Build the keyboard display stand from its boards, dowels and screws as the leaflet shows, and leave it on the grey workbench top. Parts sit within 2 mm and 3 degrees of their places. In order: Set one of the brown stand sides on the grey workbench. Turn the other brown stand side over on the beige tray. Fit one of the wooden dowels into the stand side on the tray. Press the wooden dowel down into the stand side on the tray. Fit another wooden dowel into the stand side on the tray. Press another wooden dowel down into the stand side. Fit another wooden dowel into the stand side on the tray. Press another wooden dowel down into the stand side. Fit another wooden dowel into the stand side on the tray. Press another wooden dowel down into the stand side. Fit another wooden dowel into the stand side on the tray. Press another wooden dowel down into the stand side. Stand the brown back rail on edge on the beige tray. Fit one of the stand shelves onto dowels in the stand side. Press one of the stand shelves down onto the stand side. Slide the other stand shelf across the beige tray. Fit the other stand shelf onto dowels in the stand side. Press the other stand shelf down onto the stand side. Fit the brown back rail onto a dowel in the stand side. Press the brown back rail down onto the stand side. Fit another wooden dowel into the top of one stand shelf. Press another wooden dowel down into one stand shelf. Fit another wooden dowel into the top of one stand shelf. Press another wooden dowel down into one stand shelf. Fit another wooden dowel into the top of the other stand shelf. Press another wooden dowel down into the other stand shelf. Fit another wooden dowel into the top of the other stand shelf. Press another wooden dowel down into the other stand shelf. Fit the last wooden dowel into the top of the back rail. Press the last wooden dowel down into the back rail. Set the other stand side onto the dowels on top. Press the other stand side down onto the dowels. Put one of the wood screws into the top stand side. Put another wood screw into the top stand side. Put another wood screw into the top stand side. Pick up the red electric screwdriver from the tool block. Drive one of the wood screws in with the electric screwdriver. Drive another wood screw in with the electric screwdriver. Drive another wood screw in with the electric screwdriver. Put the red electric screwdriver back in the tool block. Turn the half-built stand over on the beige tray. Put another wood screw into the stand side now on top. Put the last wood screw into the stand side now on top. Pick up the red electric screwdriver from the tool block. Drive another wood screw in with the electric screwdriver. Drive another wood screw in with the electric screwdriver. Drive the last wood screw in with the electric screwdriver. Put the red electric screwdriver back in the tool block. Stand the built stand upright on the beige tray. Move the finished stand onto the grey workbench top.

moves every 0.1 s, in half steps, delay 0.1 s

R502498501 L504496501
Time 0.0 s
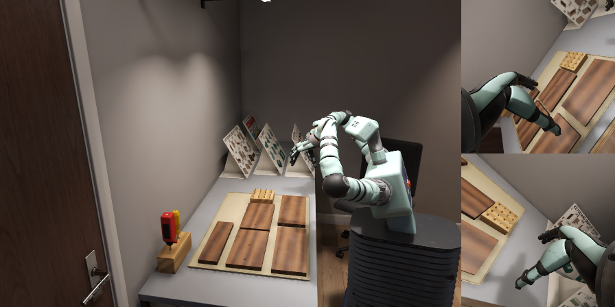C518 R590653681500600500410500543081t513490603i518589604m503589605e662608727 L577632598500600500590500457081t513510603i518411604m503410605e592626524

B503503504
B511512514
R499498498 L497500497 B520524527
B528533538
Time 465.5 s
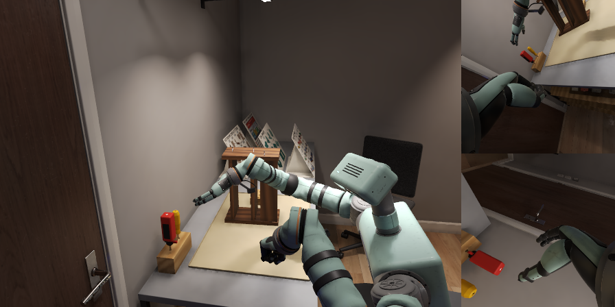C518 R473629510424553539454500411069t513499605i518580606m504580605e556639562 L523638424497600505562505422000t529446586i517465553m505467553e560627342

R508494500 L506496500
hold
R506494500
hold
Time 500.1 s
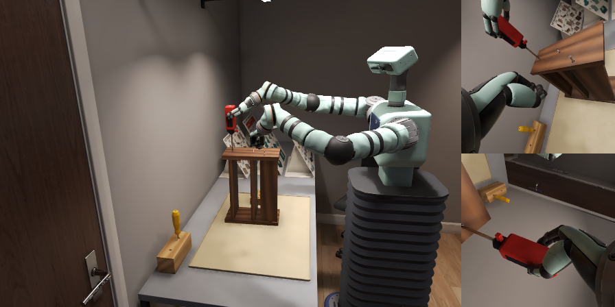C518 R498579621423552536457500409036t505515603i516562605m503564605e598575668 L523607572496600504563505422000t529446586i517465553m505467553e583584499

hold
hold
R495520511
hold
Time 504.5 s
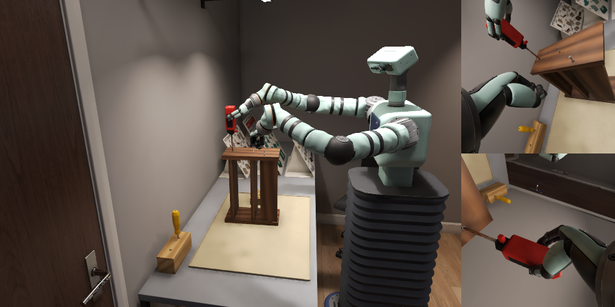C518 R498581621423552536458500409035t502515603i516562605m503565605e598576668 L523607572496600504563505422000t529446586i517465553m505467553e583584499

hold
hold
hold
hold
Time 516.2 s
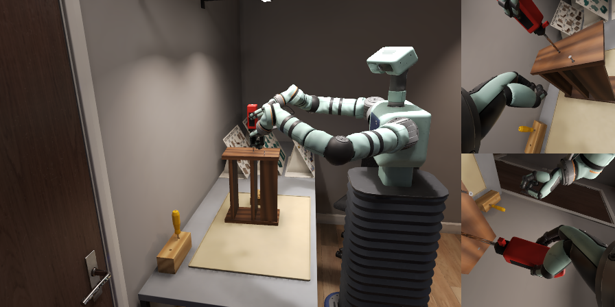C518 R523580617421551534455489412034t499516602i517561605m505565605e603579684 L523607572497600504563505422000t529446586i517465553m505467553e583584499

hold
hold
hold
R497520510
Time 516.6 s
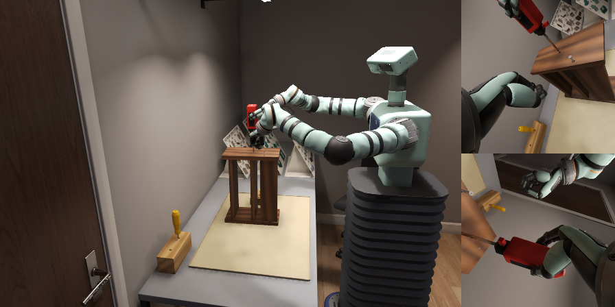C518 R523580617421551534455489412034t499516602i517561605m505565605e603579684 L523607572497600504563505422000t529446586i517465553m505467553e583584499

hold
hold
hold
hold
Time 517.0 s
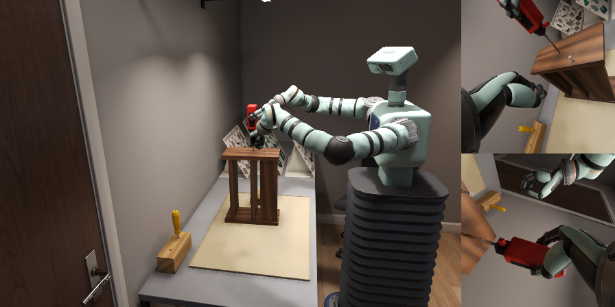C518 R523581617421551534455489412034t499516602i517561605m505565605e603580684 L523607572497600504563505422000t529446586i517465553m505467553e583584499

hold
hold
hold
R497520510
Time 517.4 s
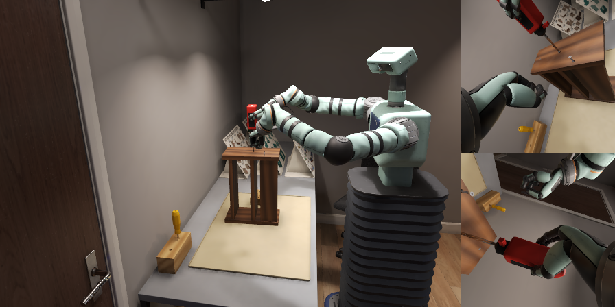C518 R523581617421551534455489412034t499516602i517561605m505565605e603580684 L523607572497600504563505422000t529446586i517465553m505467553e583584499

R497524510
hold
R495522511
R492522512
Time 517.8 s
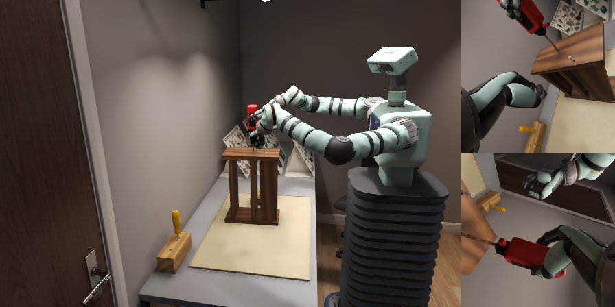C518 R524581617421551534455488412034t498517602i517561605m505565605e603580684 L523607572496600504563505422000t529446586i517465553m505467553e583584499

R492522512
hold
R495522511
hold
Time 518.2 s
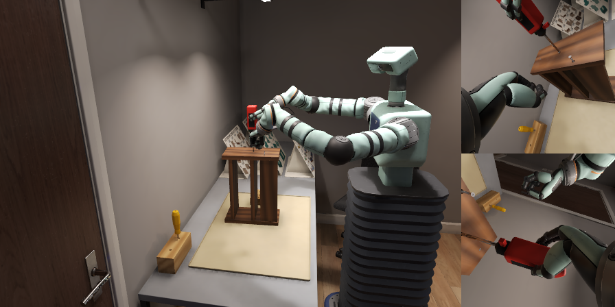C518 R523581617421551534455488412034t498517602i517561605m505565605e603580684 L523607572497600504563505422000t529446586i517465553m505467553e583584499

hold
hold
hold
R497520512
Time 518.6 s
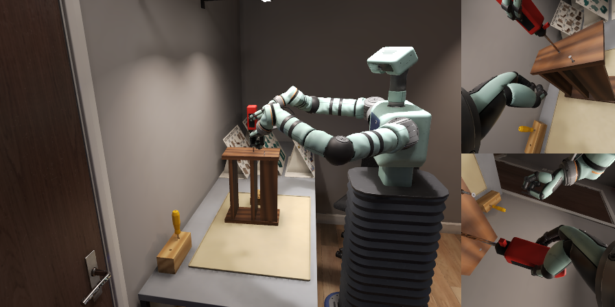C518 R523582617421551534455489411034t498517602i517561605m505565605e603580684 L523607572497600504563505422000t529446586i517465553m505467553e583584499

R497520512
hold
R495520511
hold
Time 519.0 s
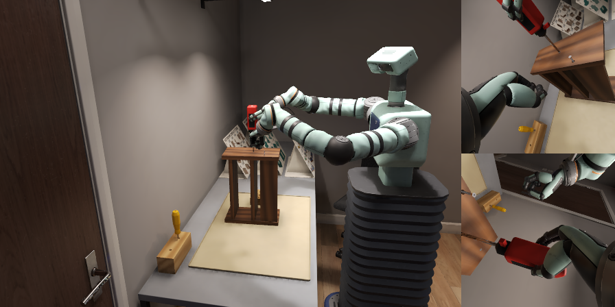C518 R523582617421551534455489411034t498517602i517561605m505565605e603580685 L523607572497600504563505422000t529446586i517465553m505467553e583584499

hold
R497520512
hold
R495520511
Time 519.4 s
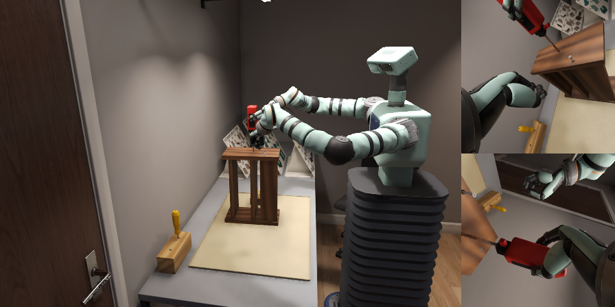C518 R523582617421551534455488412034t498517602i517561605m505565605e603581685 L523607572497600504563505422000t529446586i517465553m505467553e583584499

hold
hold
hold
R497520512
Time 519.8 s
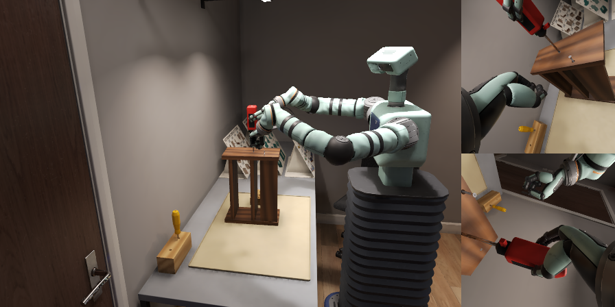C518 R523582617421551534455489411034t498517602i517561605m505565605e603581685 L523607572497600504563505422000t529446586i517465553m505467553e583584499

hold
hold
R495520509
hold
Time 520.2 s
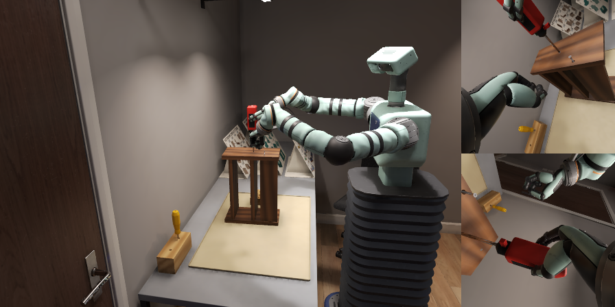C518 R523582617421551534455489412034t498517602i517561605m505565605e603581685 L523607572497600504563505422000t529446586i517465553m505467553e583584499

hold
hold
hold
hold
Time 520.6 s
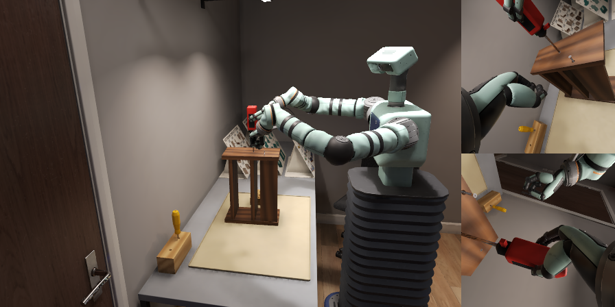C518 R523582617421551534455489411034t498517602i517561605m505565605e603581684 L523607572497600504563505422000t529446586i517465553m505467553e583584499

hold
R497522512
R497524512
hold
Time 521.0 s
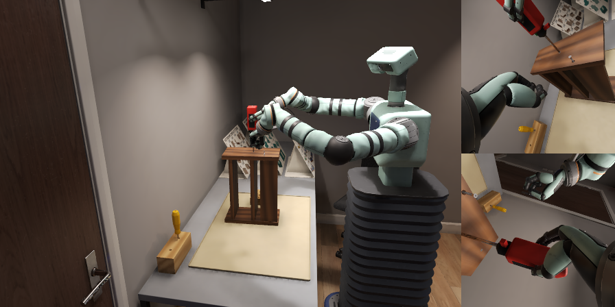C518 R523583617421551534455489411034t497517602i517561605m505565605e603581685 L523607572496600504563505422000t529446586i517465553m505467553e583584499

hold
hold
hold
hold
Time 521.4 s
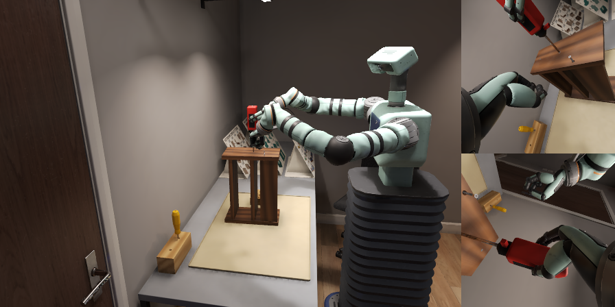C518 R523583617421551534455488411034t497517602i517561605m505565605e603581685 L523607572497600504563505422000t529446586i517465553m505467553e583584499

R495522511
hold
hold
hold
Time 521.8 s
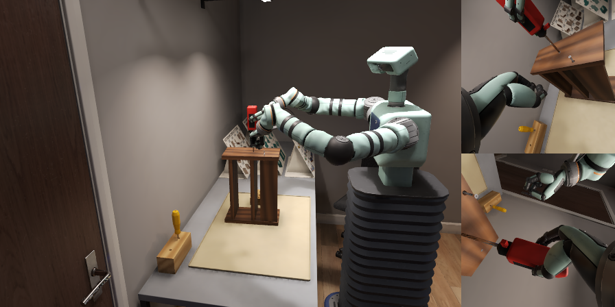C518 R523583617421551534455488411034t497517602i517561605m505566605e603581685 L523607572496600504563505422000t529446586i517465553m505467553e583584499

hold
hold
hold
hold
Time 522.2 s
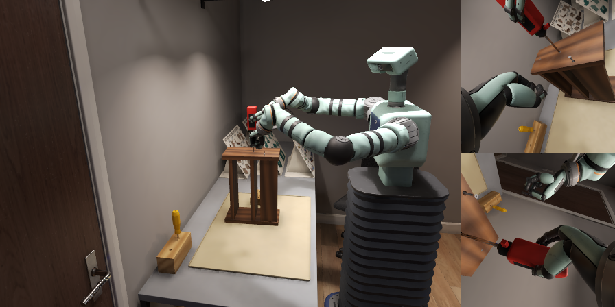C518 R523583617421551534455488411034t497517602i517561605m505566605e603581685 L523607572497600504563505422000t529446586i517465553m505467553e583584499

hold
R497514512
R501506511
R502498509
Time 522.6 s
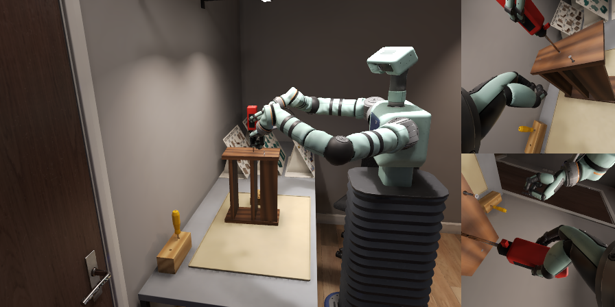C518 R524583617421551534455489412034t499517602i518561605m505565605e603581685 L523607572497600504563505422000t529446586i517465553m505467553e583584499

R502494507
R505494506
hold
hold
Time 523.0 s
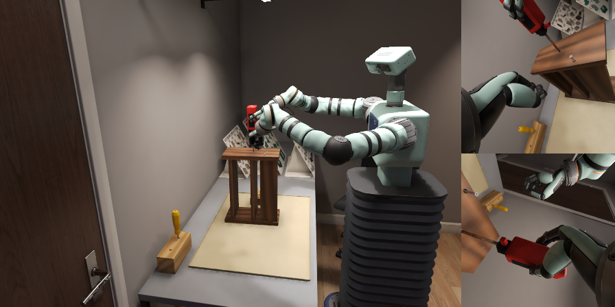C518 R523582618422552535454490412034t502516603i518561605m506565605e603580685 L522607573497600504563505422000t529446586i517465553m505467553e583584499

Rt516552469
Rt515550472i498462481m498478492
R503492505t513545479i498465485m498481494
R503486505t512540484i498470488m499483495
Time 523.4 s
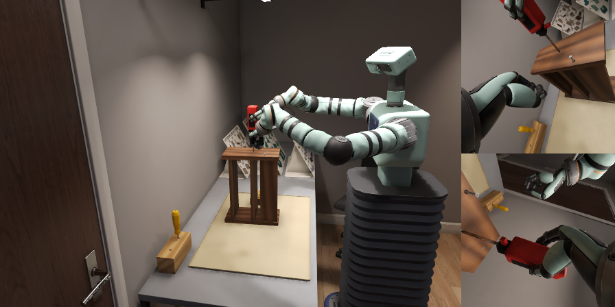C518 R524582618422552536453491412035t502516603i518561605m505565606e603580684 L523607572497600504563505422000t529446586i517465553m505467553e583584498

R503480503t509533489i499474491m499486496
R506474502t507528492i498478493m499488496
R506464500t508526494i496480495m498488497
R506456500t508524495i496482495m498489497
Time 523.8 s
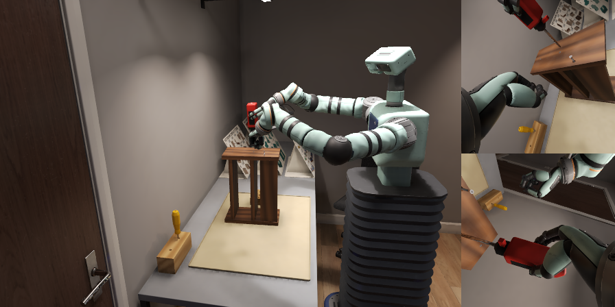C518 R523577618422552536453491412035t502514603i520560606m505564606e603576684 L523607573497600504563505422000t529446586i517465553m505467553e583584498

R510448493500502500500t507523495i498483495m499491497
R517442484498504501500t505523496m499492498
R527448470495504503500i499484496
R538460457495504503500t504522495i498485496m499493498
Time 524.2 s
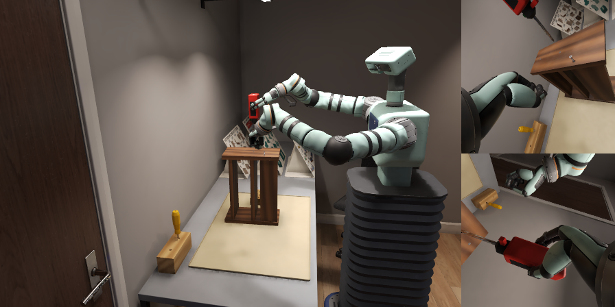C518 R527566614423552537451489413036t502513604i519560606m505563606e602569680 L522607573497600504563505422000t529446586i517465553m505467553e583584498

R544482448495504503500t503522495i498486496
R544506448495504503500
R531524463497504503500t503521496
R518534480497504503500
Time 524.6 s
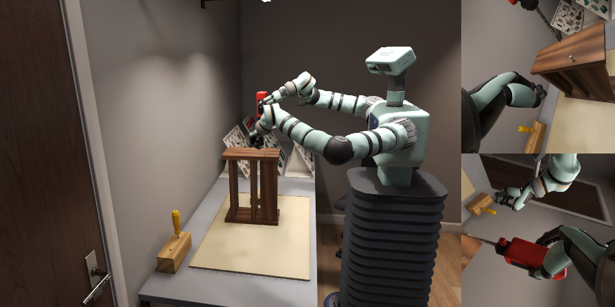C518 R534566604423552538449486415036t501513603i518560606m504563606e601567675 L523607572497600504563505422000t529446586i517465553m505467553e583584498

R510532493m500494498
R506524502
R503512503
hold
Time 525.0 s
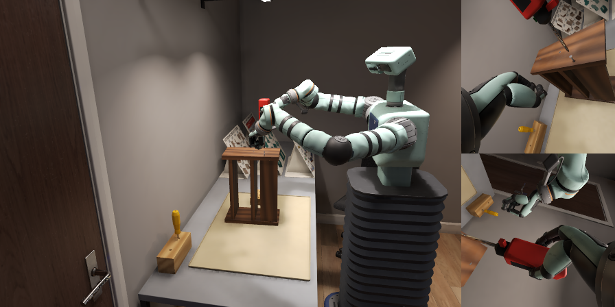C518 R535573603423551538448484416036t500513603i518560606m505564606e600572674 L522607573497600504563505422000t529446586i517465553m505467553e583584498

hold
hold
R504498499
R504502499
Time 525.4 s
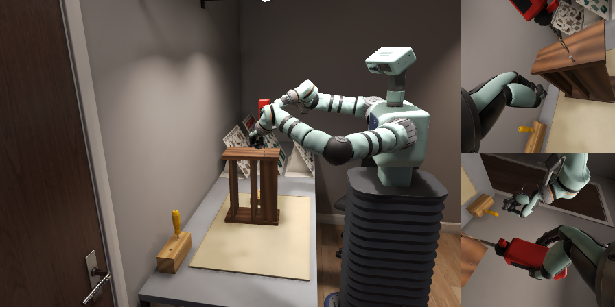C518 R535573602423551538448484416036t500513603i518560606m505564606e600572674 L523607573497600504563505422000t529446586i517465553m505467553e583584498

R504504499
R505502497
R505500497
hold
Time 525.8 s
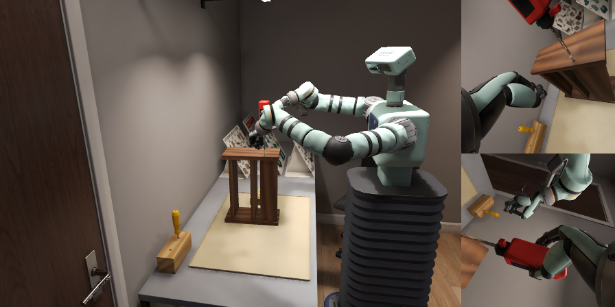C518 R535575602423551538448484416036t500513603i518560606m505564606e599573673 L522607573497600504563505422000t529446586i517465553m505467553e583584498

hold
hold
R501494502
hold
R501496502
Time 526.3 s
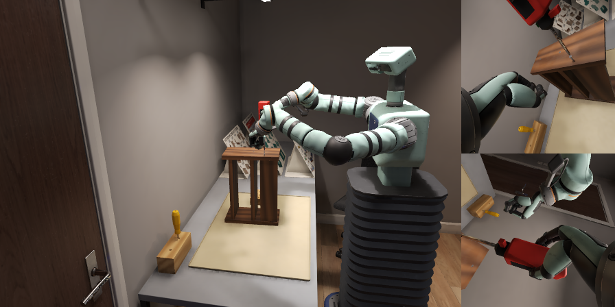C518 R535575601423551538448484416036t500513603i518560606m505564606e599573673 L522607573497600504563505422000t529446586i517465553m505467553e583584498

hold
hold
hold
R506496502
R506500502
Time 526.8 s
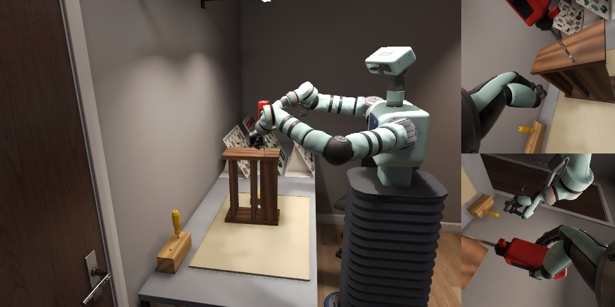C518 R535575601423551538448484416036t500513603i518560606m505564606e599573673 L522607573497600504563505422000t529446586i517465553m505467553e583584498

R506502502t504520497i500487497m500494499
R506502502
R503502503
R503504503t504521496
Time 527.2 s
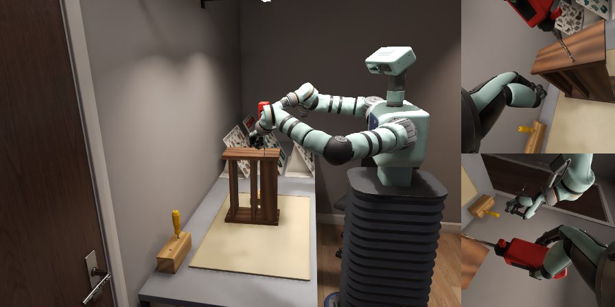C518 R535576601423551538448484416036t500513603i519560606m505564606e599574673 L522607573497600504563505422000t529446586i517465553m505467553e583584498

R501504502
R501506502
R501508502
R501508504
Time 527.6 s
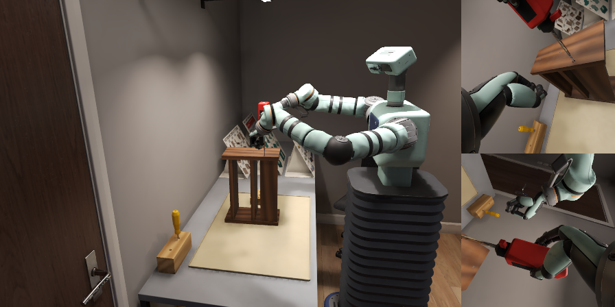C518 R535577601423551538448484416035t498514602i519560606m505564606e599574673 L523607572497600504563505422000t529446586i517465553m505467553e583584498

hold
R501504504
hold
hold
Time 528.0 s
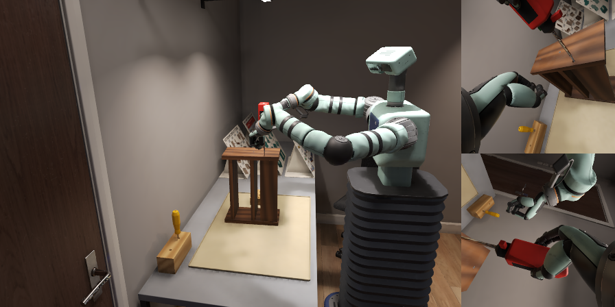C518 R535577601423551538448484416035t498514602i519560606m505564606e599575674 L523607573497600504563505422000t529446586i517465553m505467553e583584498

R501508504t507526495i499483495m500490497e501496502
R499510504t511542484i498471488m500484494e500502500
R499514504t517553472i498463481m499478492e499508498
R499516504t518553471i498463480
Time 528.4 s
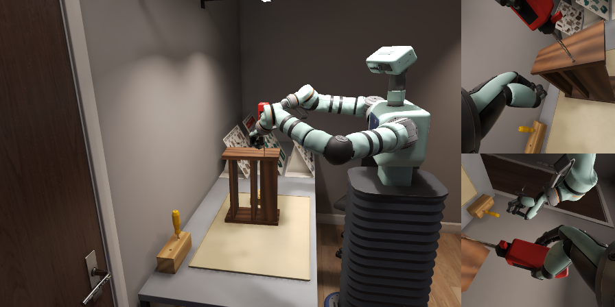C518 R535578601422551538448483416034t497515602i519560606m506564605e599574674 L523607573497600504563505422000t529446586i517465553m505467553e583584498

R498516506i498462480m499478492
R498518508m500477492
R497518510t525551471i499461479m500476491
R499520510
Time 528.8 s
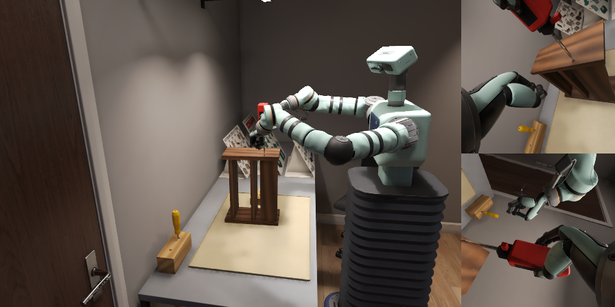C518 R534579600422550537449482416032t493518601i518560605m505565605e599576674 L523607572497600504563505422000t529446586i517465553m505467553e583584499

hold
R497520510
hold
R496520507
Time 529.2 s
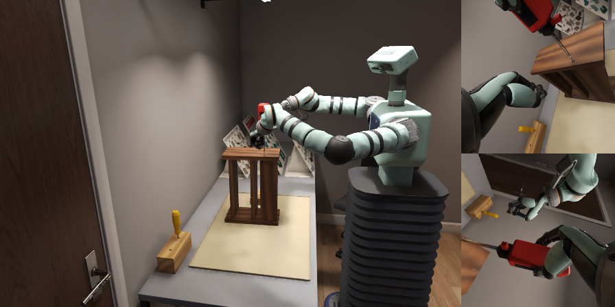C518 R535579601422550537449482416032t494517601i518560605m505565605e599576674 L523607572497600504563505422000t529446586i517465553m505467553e583584499

R496520507
hold
hold
hold
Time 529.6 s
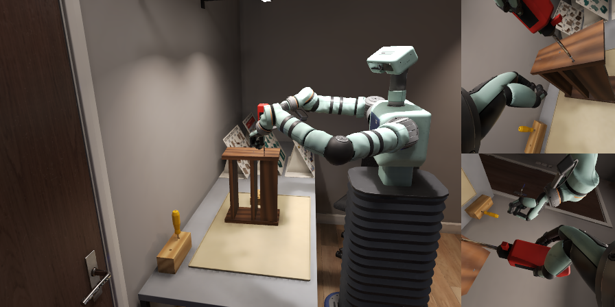C518 R534579601422550537449482416032t494517601i518560605m505565605e599576674 L523607572497600504563505422000t529446586i517465553m505467553e583584499

R497518510
R498518508
hold
R498518508
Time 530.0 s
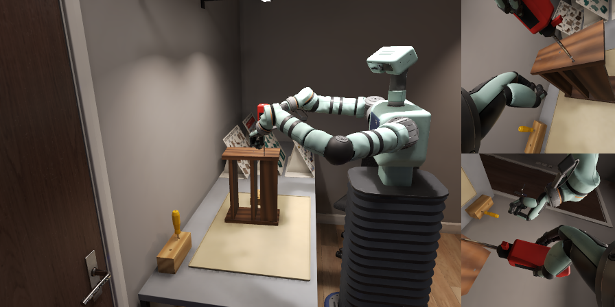C518 R534580601422550537449482416032t495517601i518560605m506565605e599577674 L523607572497600504563505422000t529446586i517465553m505467553e583584499

hold
R500518508
hold
hold
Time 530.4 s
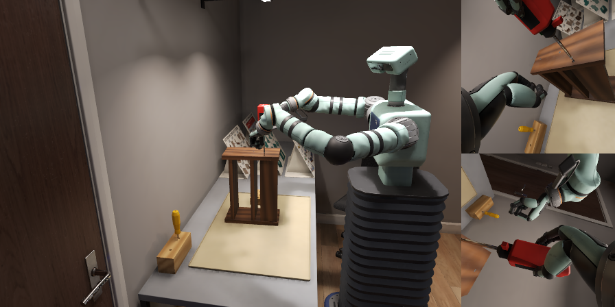C518 R534580601422550536449482416032t495517601i518560605m506565605e599577674 L523607572497600504563505422000t529446586i517465553m505467553e583584499

hold
R498516508
R498516508
R498516508
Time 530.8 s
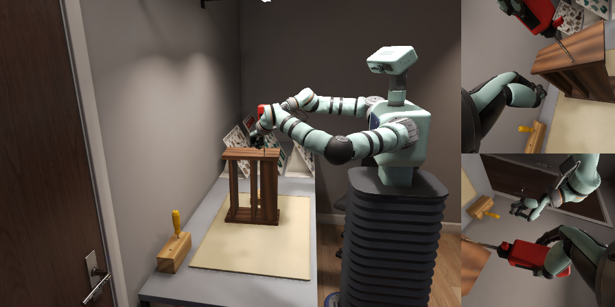C518 R534580601422550536449482416032t495517601i518560605m506565605e599577674 L523607572497600504563505422000t529446586i517465553m505467553e583584499

hold
hold
hold
hold
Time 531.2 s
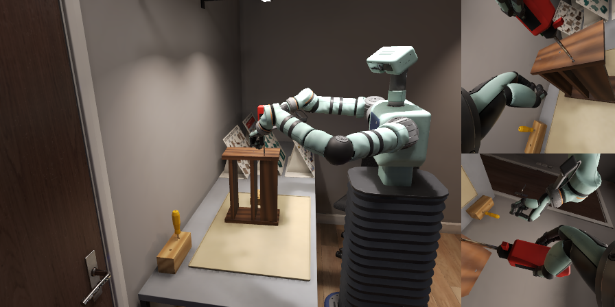C518 R534581601422551536449482416032t495517601i518560605m506565605e599577674 L523607572497600504563505422000t529446586i517465553m505467553e583584499

hold
hold
R500518508
R500522508
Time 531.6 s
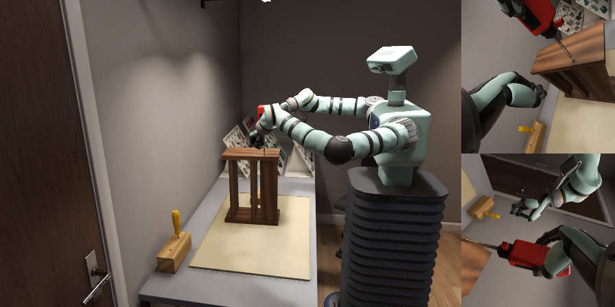C518 R534581601422551536449482416032t495517601i518560605m506564605e599577674 L523607572497600504563505422000t529446586i517465553m505467553e583584499

R498524508
hold
hold
hold
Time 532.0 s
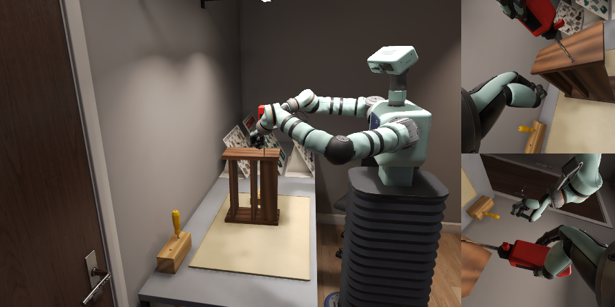C518 R535582600421550536450482416032t494518601i517560605m506565605e599578674 L523607572496600504563505422000t529446586i517465553m505467553e583584499

R495522511
hold
hold
hold
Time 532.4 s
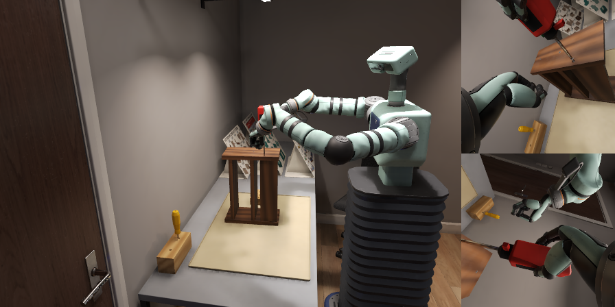C518 R534582600421550536450482416032t494518601i517560605m506565605e599578674 L523607572497600504563505422000t529446586i517465553m505467553e583584499

hold
R497520510
hold
hold
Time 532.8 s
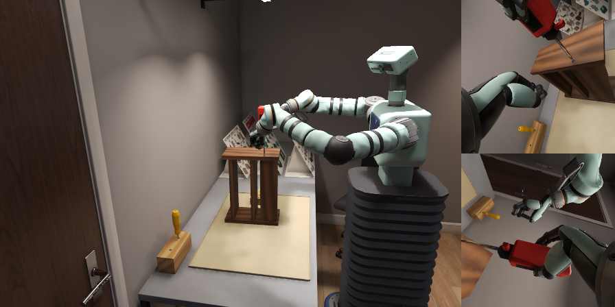C518 R535582600421550536450482416032t494518601i517560605m506565605e599578675 L523607572497600504563505422000t529446586i517465553m505467553e583584499

hold
R495520509
hold
hold
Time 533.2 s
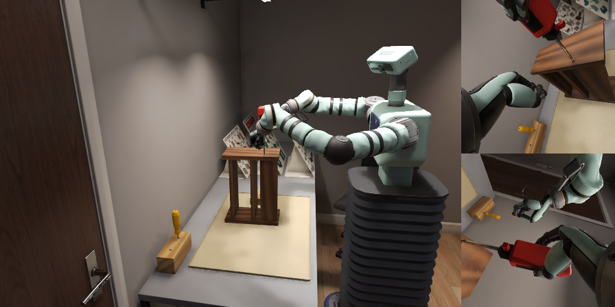C518 R534583600421550536450482416032t494518601i517560605m506565605e599578675 L523607572497600504563505422000t529446586i517465553m505467553e583584499

hold
R497518512
hold
R497518510
